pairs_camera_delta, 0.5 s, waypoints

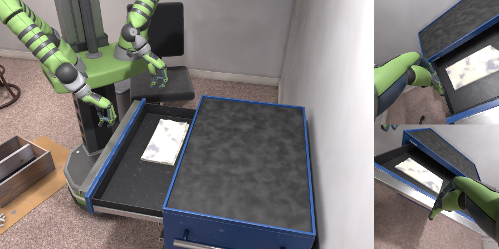R -336 -2 1421, -1 80 60, 98 13 -16, 8, tips 17 24 147, 15 61 144, 6 34 80. L -138 -173 1556, -4 80 60, -98 -15 14, 8, tips 16 -24 147, 15 -61 144, 6 -33 81. Camera 1835, 0 -80 -60

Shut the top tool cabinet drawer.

R: position x=-39 y=-8 z=+12 rotation rx=+0.1 ry=+0.3 rz=-0.4 grip=-1 thumb thumb_x=-1 thumb_y=-3 thumb_z=-1 index index_x=+0 index_y=+0 index_z=+0 middle middle_x=+0 middle_y=+0 middle_z=+1 | L: position x=+2 y=-17 z=-2 rotation rx=+0.1 ry=+0.0 rz=+0.0 grip=-1 thumb thumb_x=-1 thumb_y=+3 thumb_z=+0 index index_x=+0 index_y=+0 index_z=+0 middle middle_x=+0 middle_y=+0 middle_z=+1
